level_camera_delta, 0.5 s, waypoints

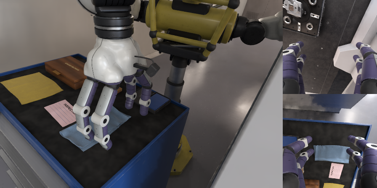R -26 356 413, 9 100 -4, -56 2 -83, 140, tips 29 -83 235, 29 83 235, -29 85 234, -29 -84 234. L 902 283 401, 0 100 0, -91 0 41, 202, tips 29 117 235, 29 -117 234, -29 -117 234, -29 117 234. Camera 417, 6 54 84, 99 -10 0

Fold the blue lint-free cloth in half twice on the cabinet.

R492500505500500500469t500513500i500479500m500479501r500521501 L500500500
